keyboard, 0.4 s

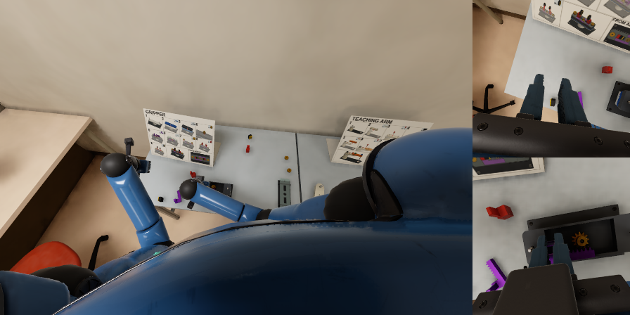R -168 788 292, 5 90 43, 99 0 -13, 11. L -405 622 311, -20 88 42, 98 22 1, 23. Base. Head -16 60. Camera 895, 0 87 50, 100 0 0

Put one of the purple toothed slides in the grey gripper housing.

R> f8 x11
